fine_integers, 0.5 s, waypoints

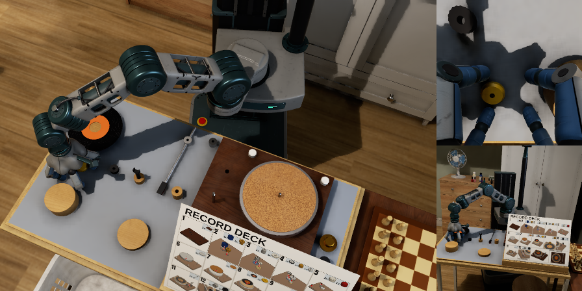R 433 -498 790, 0 0 -100, 45 -89 0, 74, tips 0 -49 157, 43 0 157, 0 43 157, -45 0 157. Base. Camera 950 -46 2053, -45 -2 -89, -7 100 1
43257,-49830,78952,30553,7275,45,7365,0,-4926,15704,4299,0,15746,0,4339,15749,-4547,0,15731,0,0,0

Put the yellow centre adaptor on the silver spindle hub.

43196,-49858,79344,30555,7270,47,6975,0,-4426,15704,4369,0,15774,0,4442,15782,-4512,0,15735,2,0,0
